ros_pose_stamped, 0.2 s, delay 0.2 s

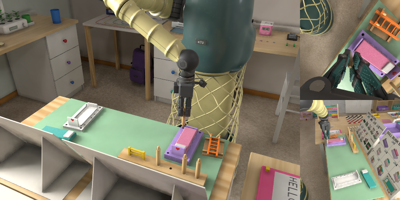R 614 93 119, 0 0 -100, 91 41 0, 11. Camera 1536 445 774, -74 -42 -52, -49 87 -1
pose: {position: {x: 0.6144, y: 0.0927, z: 0.1194}, orientation: {x: 0.543, y: 0.839, z: 0.002, w: 0.001}}
gripper: {position: 0.0106}

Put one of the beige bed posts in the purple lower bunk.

pose: {position: {x: 0.6142, y: 0.0929, z: 0.1095}, orientation: {x: 0.543, y: 0.839, z: 0.002, w: 0.001}}
gripper: {position: 0.0002}
